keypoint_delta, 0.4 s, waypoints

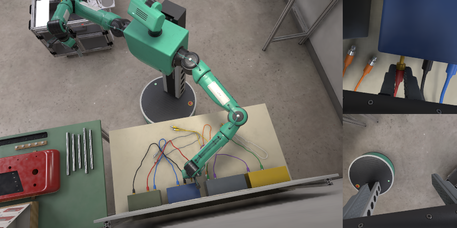R -643 1170 857, 0 100 0, -85 0 53, 110. L 82 1478 123, 2 99 -13, -98 -1 -17, 15. Base. Camera 1546, -3 94 35, 100 3 0

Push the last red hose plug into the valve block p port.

R500500500500500500500500500 L501499497507499499493499497 B500500500
